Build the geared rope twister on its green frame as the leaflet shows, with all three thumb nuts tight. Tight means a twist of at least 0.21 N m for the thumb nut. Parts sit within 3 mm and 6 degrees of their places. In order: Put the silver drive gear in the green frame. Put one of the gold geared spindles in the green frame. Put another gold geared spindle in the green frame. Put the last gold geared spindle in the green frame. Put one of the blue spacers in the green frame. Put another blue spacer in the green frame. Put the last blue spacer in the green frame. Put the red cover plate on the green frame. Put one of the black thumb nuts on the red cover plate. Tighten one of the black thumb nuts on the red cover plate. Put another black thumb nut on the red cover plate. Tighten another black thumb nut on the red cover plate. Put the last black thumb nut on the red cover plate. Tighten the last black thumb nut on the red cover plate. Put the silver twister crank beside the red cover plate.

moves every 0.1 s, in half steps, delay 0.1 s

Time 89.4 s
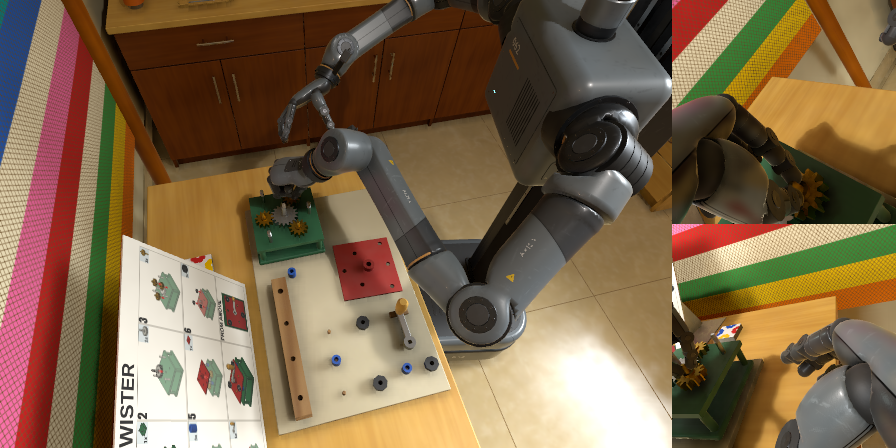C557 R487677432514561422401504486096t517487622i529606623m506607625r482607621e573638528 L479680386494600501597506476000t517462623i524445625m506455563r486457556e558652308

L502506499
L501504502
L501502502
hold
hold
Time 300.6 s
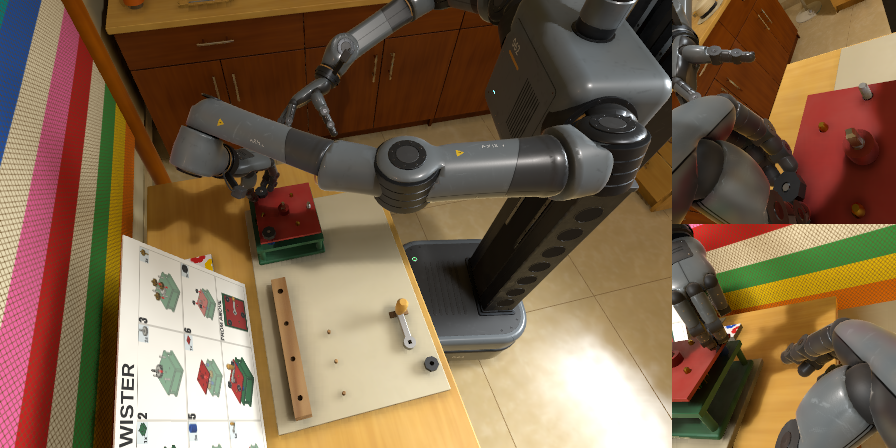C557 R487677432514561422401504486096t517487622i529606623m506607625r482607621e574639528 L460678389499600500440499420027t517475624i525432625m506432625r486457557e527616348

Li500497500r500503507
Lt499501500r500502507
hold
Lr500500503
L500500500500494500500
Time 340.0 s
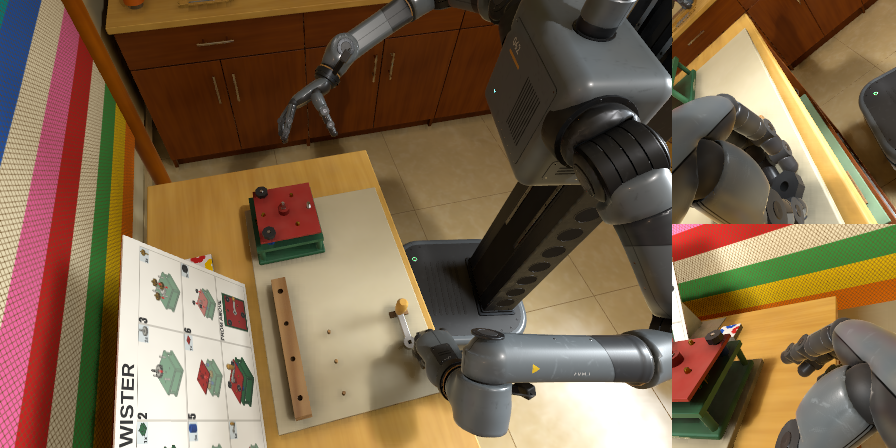C557 R487677432514561422401504486096t517487622i529606623m506607625r482607621e574639528 L548697301500600499526499403019t517471623i525434624m506435624r487459557e637650298

L495462508500496500500r500499499
L488456515500494500500
L480452522500490500500
L471448530500486500500
L465448538500480500500
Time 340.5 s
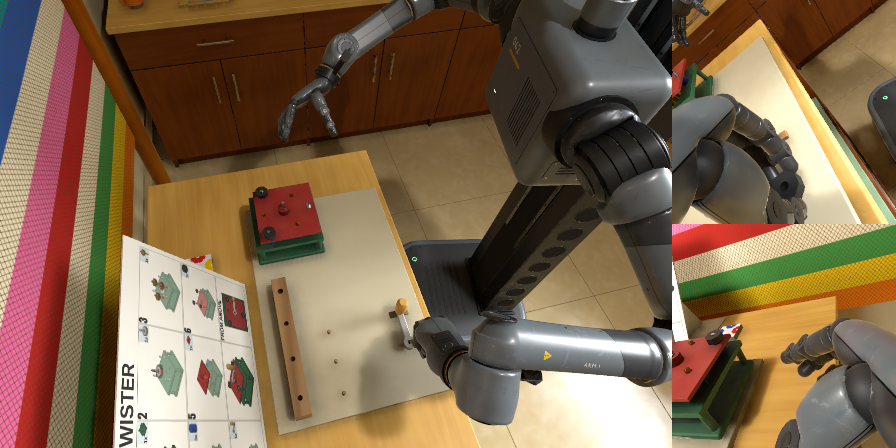C557 R487677432514561422401504486096t517487622i529606623m506607625r482607621e574639528 L545686305500600498532498405019t517471623i525434624m506435624r486458556e636649296

L457450545500478500500
L452454551500478500500
L449460555500478500500
L447468559501478502500t501487497i500507499m500507498
L446472561501478502500t501485496i499508498m500508497e461488479
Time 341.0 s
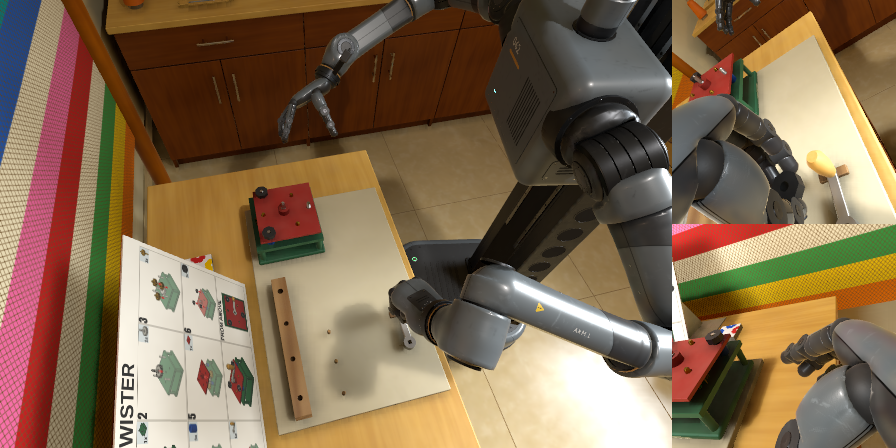C557 R487677432514561422401504486096t517487622i529606623m506607625r482607621e574638528 L533673318501600498550498414019t517471623i525434624m506435624r486458556e627648292

L449478562501478502500t501484495
L449482567501478502500
L448486568501478502500m500508497
L448486568501478502500
L449488569501478502500
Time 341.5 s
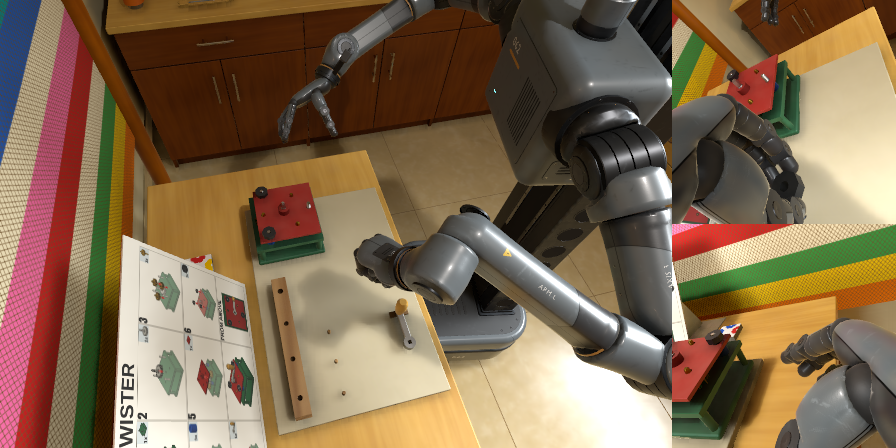C557 R487677432514561422401504486096t517487622i529606623m506607625r482607621e574638528 L520668335501600498567498426019t516470623i525435624m506436624r486458556e612643286

L449490569501478502500
L449492569501480502500
L449492569501480502500
L449496569501480502500
L449498569501480502500
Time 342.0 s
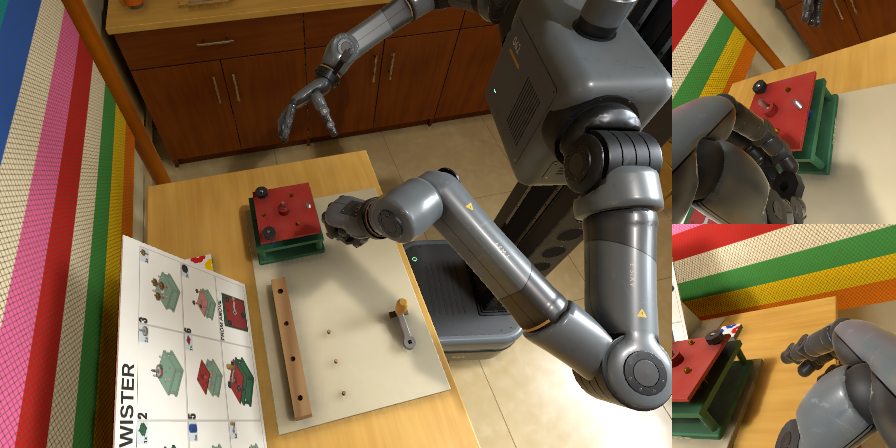C557 R487677432514561422401504486096t517487622i529606623m506607625r482607621e574638528 L506665354502600498580498440018t516470623i525435624m506436624r486458556e590640286

L448500572501480502500
L450502571499480503500
L454508566499482503500
L458516561500482500500
L467524549500486500500
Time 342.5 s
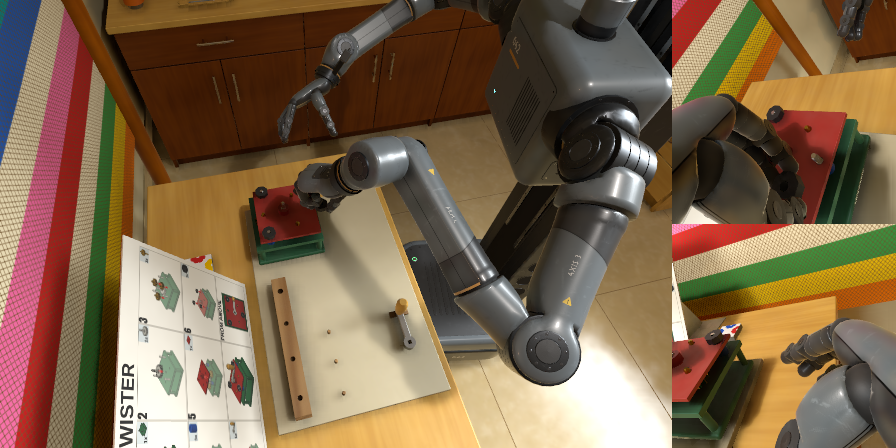C557 R487677432514561422401504486096t517487622i529606623m506607625r482607621e574638528 L494666373501600499590498456018t516470623i525435624m506436624r486458556e568647298

L474528535501492502500
L482530520501496502500
L490530511
L498522504
L500514500
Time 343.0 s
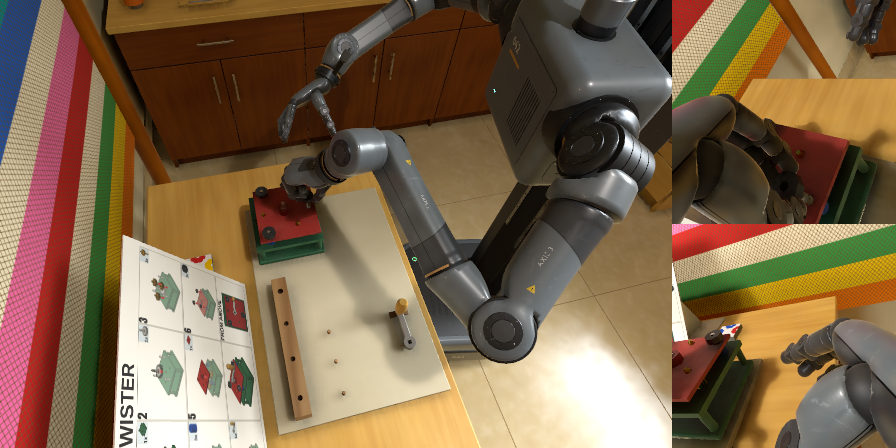C557 R487677432514561422401504486096t517487622i529606623m506607625r482607621e574638528 L488674380501600499592498461018t516470623i525435624m506436624r486458556e564651303

L500508500
hold
hold
L503500498
L505500497
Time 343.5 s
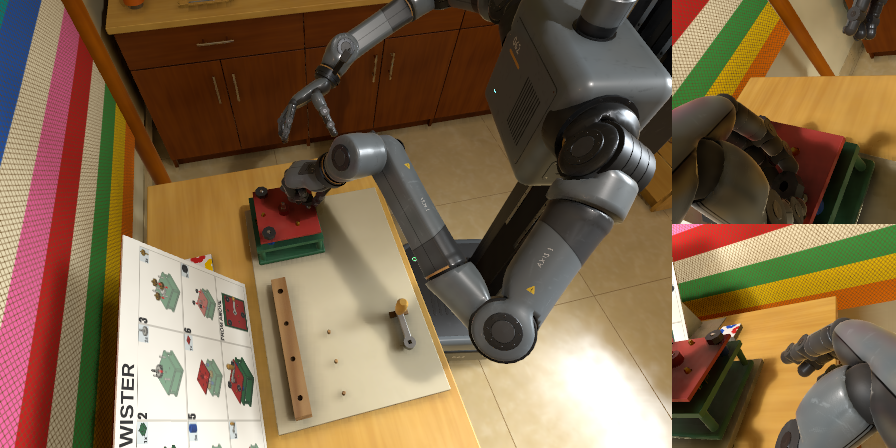C557 R487677432514561422401504486096t517487622i529606623m506607625r482607621e574638528 L489675380501600499592499461018t516470623i525435624m506436624r486458556e565651303

hold
L501500497
L499502498
L500502500
L500502500
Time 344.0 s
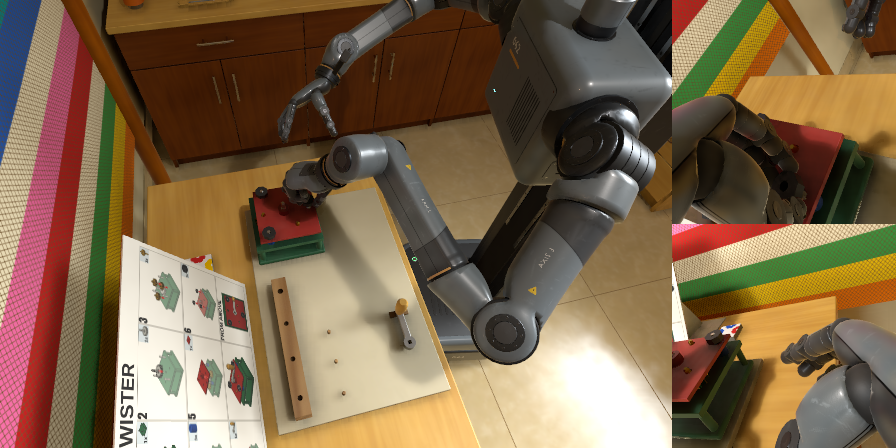C557 R487677432514561422401504486096t517487622i529606623m506607625r482607621e574638528 L489675379501600499592499461018t516470623i525435624m506436624r486458556e565652302

L500502500
L500504500t503485495i499509497m500509496
L502504499
L502504499
hold
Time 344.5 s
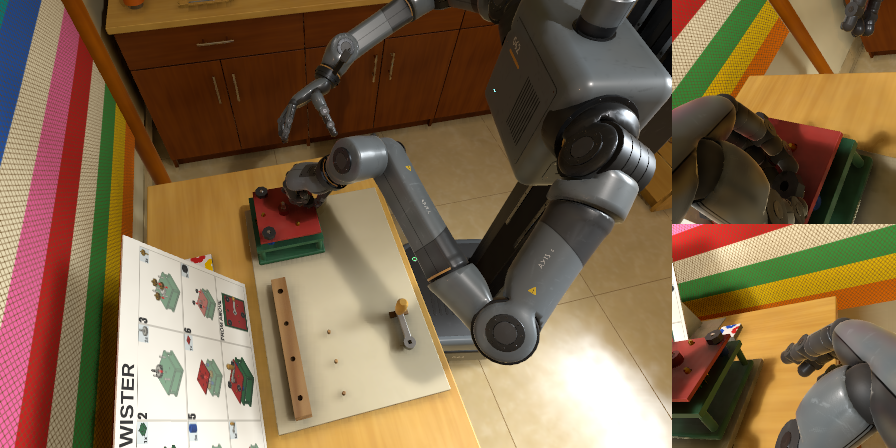C557 R487677432514561422401504486096t517487622i529606623m506607625r482607621e574638528 L489676379501600499592499461018t518470623i525435624m506436624r486458556e566652302

Lt501487497i499507499m500506498
Lt500490498i500506499
Lm500505499
L500502500t500491498m500505498
L500504500i500506498
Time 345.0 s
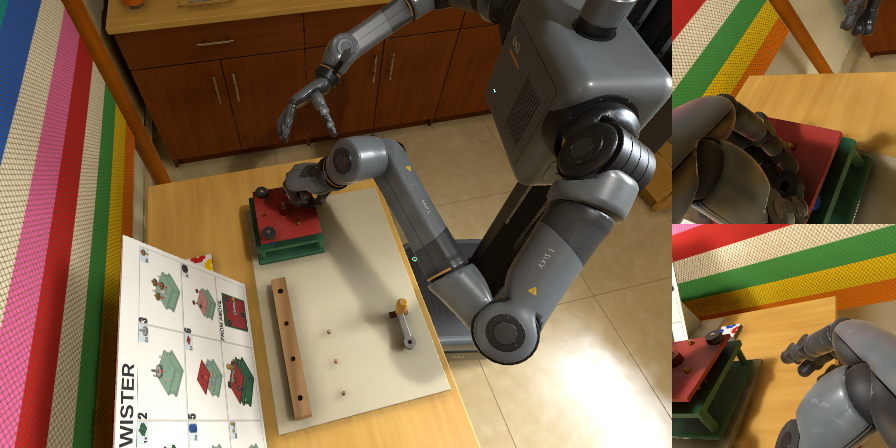C557 R487677432514561422401504486096t517487622i529606623m506607625r482607621e574638528 L489676379501600499592499461019t517471623i525434625m506436624r486458556e566652302

L498506501
L498506501
L500506500i500505499
L500504500
L500504500500508500500
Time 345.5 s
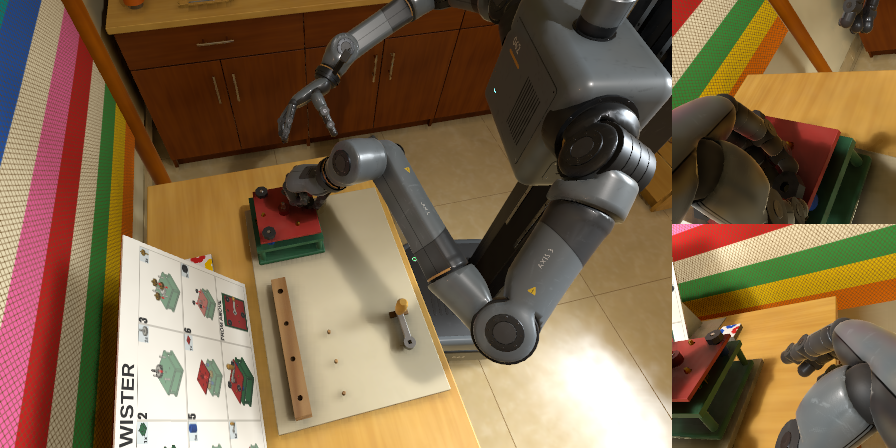C557 R487677432514561422401504486096t517487622i529606623m506607625r482607621e574638528 L489678380501600499592499461019t517471624i525435624m506436624r486458556e566652303

L500504500500516500500t501488496i500506498m500505498
L502502499500526500500t501486496m500506498
L502502499500534500500i500507498
L500502500500538500500
L500502500500538500500
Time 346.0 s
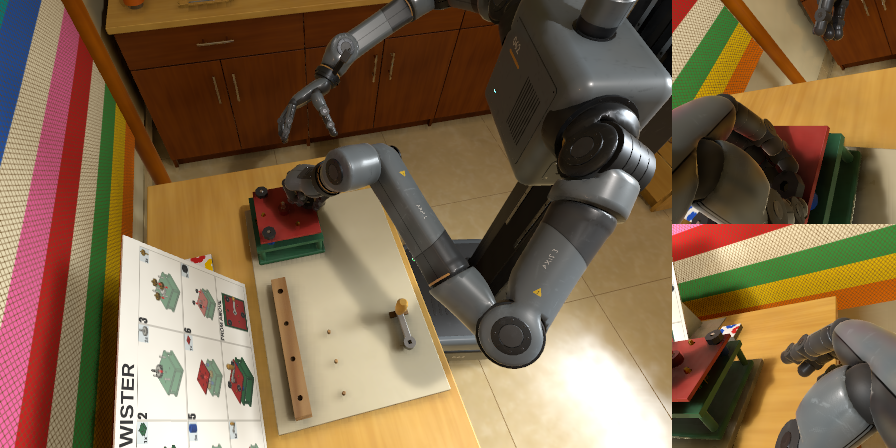C557 R487677432514561422401504486096t517487622i529606623m506607625r482607621e574638528 L488678380500600499580499439019t517470623i525435624m506436624r486458556e566649300

L499502498500538500500
L501502497499538498500
L501502497499538498500
L500502500500538500500
L499502498500538500500
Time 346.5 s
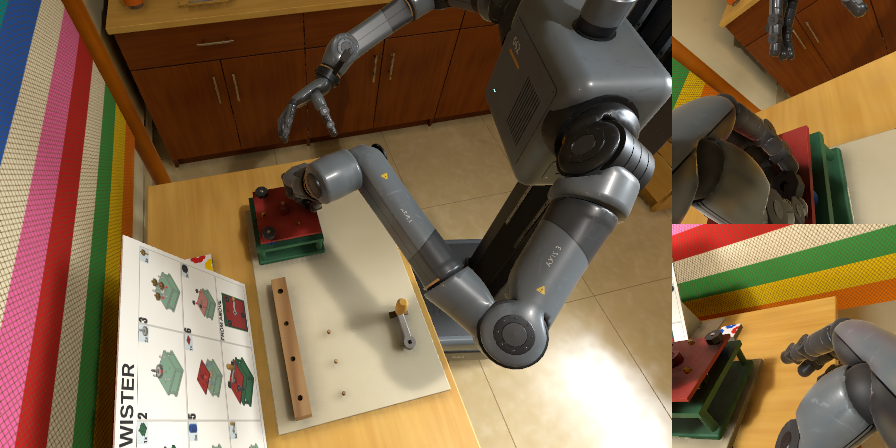C557 R487677432514561422401504486096t517487622i529606623m506607625r482607621e574638528 L488678380500600498553499415019t517470623i525435624m506436624r486458556e564645299

L499502498500538500500
L499502498500538500500
L499502498499538498500
L499502498499538498500
L499502498500538500500
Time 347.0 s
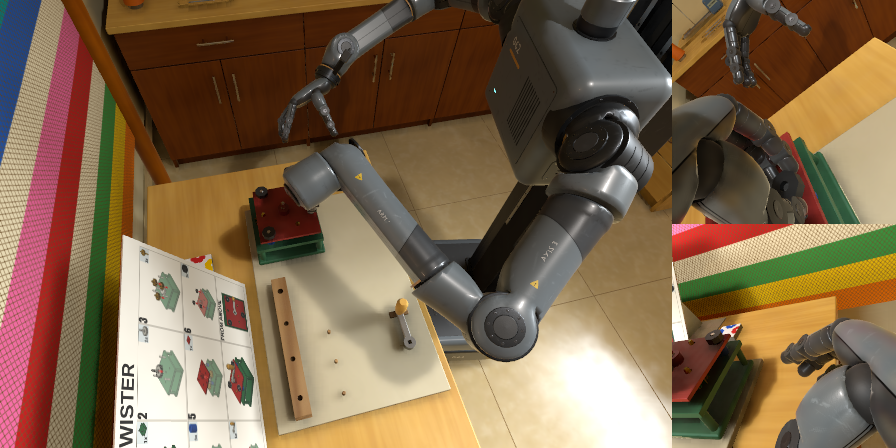C557 R487677432514561422401504486096t517487622i529606623m506607625r482607621e574638528 L487678380499600498520498402019t517470623i525435624m506436624r486458556e559643302

L499502498500538500500
L499502498500536500500
L499502498499536498500
L499502498499538498500
L499502498500538500500t500487496
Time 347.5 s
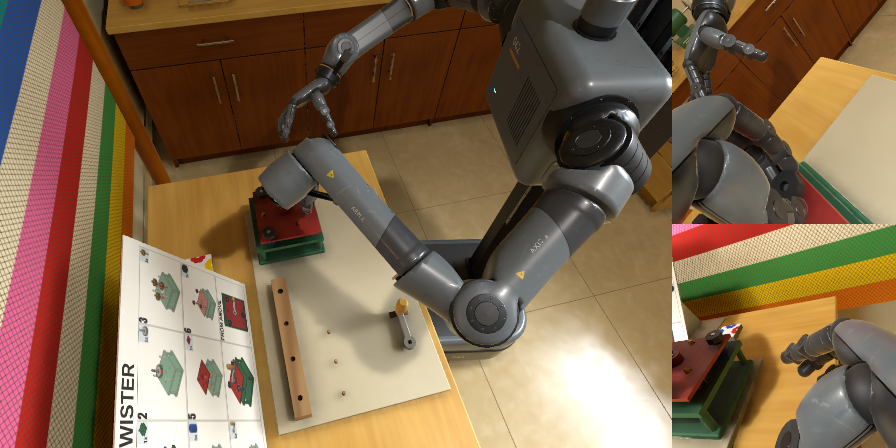C557 R487677432514561422401504486096t517487622i529606623m506607625r482607621e574638528 L487678380499600499485499401019t517470623i525435624m506436624r486458556e552641307

L499502498500538500500
L499502498500538500500
L499502498500536500500
L499502498498536501500
L499502498497538499500
